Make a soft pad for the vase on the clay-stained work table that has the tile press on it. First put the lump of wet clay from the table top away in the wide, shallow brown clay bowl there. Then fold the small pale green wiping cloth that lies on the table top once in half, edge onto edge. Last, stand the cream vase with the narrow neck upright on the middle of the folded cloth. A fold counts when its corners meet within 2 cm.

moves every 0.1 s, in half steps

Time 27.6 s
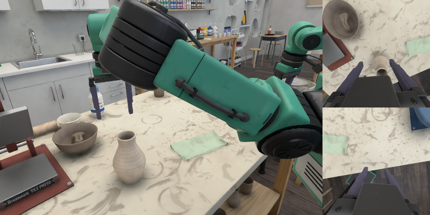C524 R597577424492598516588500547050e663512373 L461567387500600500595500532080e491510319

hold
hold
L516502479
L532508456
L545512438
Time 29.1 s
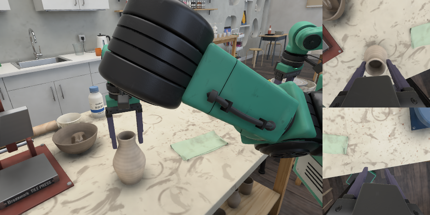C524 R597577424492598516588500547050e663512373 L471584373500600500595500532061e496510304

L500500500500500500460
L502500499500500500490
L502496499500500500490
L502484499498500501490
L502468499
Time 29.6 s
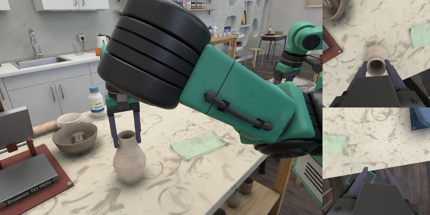C524 R597577424492598516588500547050e663512373 L470583374501600500595499532051e496510304

L503458497501500502500
L505458496
L503470497
hold
hold
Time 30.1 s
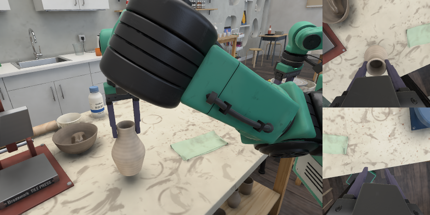C524 R597577424492598516588500547050e663512373 L470575374500600500595500532051e496509304

hold
L522486508
L543474522
L567472538
L586478552
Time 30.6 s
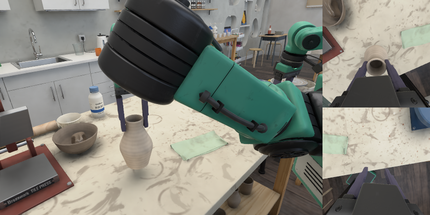C524 R597577424492598516588500547050e663512373 L478572379499600500595501532051e496509306

L593488558
L595494560e484500554
L593496558e485500561
L596496558e489502568
L596494558e496498575
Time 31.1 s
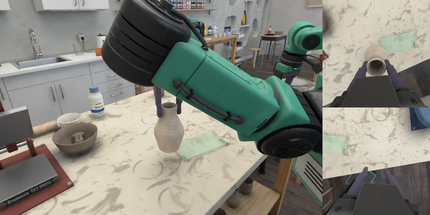C524 R597577424492598516588500547050e663512373 L503571395499600499595501532051e492508321

L596494558e510486579
L595494560e527472578
L592498557e541466575
L575514545
L552532530
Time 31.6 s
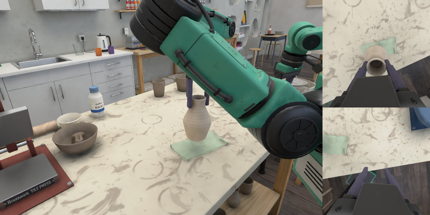C524 R597577425492598516588500547050e663512373 L525571409499600499595501532051e500502341

L527542514
L507542502
L500532497
L500520497
L502510496
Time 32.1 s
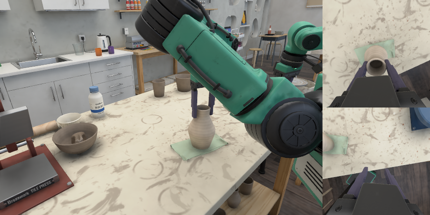C524 R597577424492598516588500547050e663512373 L529583412500600500595500532051e501503346

L503500497500500500500
hold
hold
L500500497500500500529
hold
hold
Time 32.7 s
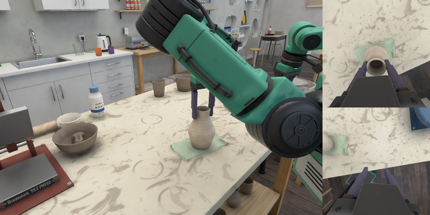C524 R597577424492598516588500547050e663512373 L529583412500600500595500532063e500503346

hold
L502494499
L502480499
L500462497
L501438502
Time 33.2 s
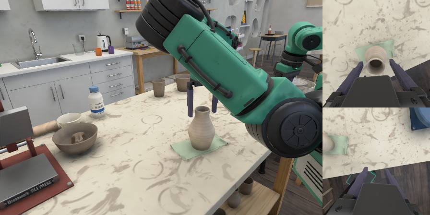C524 R597577424492598516588500547050e663512373 L529579412500600500595500532080e501502345

L500422510e503500503
L497422525e509500518
L493434539e516498533
L493452539e516502536
L496468529e513502528
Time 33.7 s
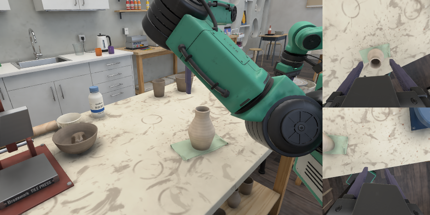C524 R597577424492598516588500547050e663512373 L528561420500600500595500532080e503502349

L500482513
L501492502
hold
hold
hold
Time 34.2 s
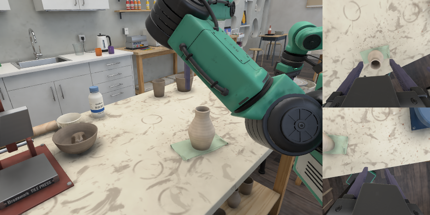C524 R597577424492598516588500547050e663512373 L528559422500600500595500532080e504502351

hold
hold
L502498499
hold
hold
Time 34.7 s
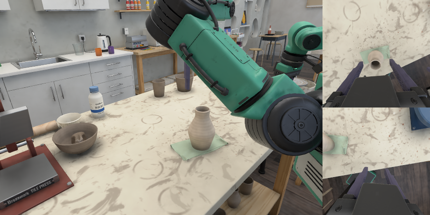C524 R597577424492598516588500547050e663512373 L528559422500600500595500532080e504502351

hold
hold
hold
hold
hold
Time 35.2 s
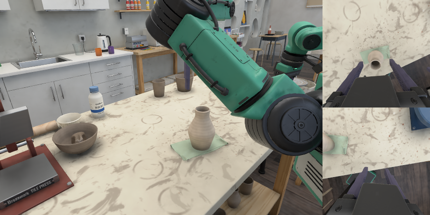C524 R597577424492598516588500547050e663512373 L528560422500600500595500532080e504502351

done
